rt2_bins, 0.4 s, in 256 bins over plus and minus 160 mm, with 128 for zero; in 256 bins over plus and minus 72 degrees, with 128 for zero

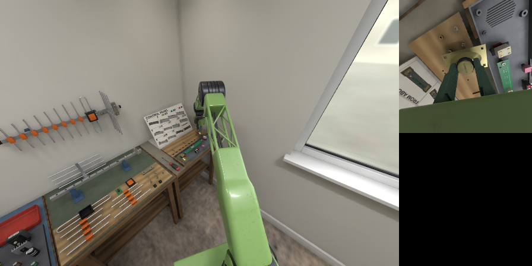R 1048 -125 60, 0 1 -100, -93 -38 0, 34. Base. Camera 25 170 760, 79 -23 -56, -28 -96 0

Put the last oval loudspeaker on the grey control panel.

0 117 86 126 127 128 148 195 128 128 128
